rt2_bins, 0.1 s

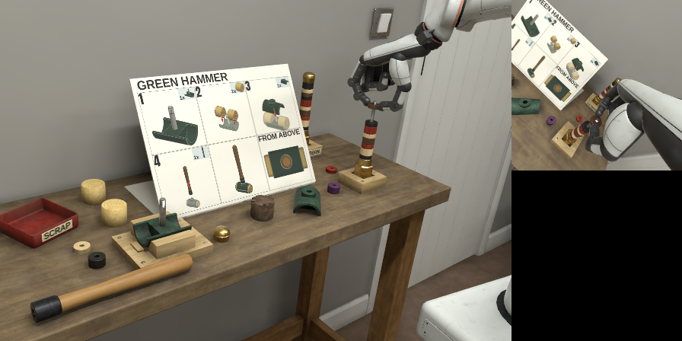R 590 14 197, 5 2 -100, 93 37 5, 11, tips 25 42 154, 26 87 156, 9 63 91, -14 60 81, -31 59 74. Base. Camera -366 848 561, 80 -44 -41, -45 -89 7

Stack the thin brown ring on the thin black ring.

0 127 128 125 132 130 128 255 128 128 128 128 128 128 128 128 128 128 128 128 128 128 128 128 128 128
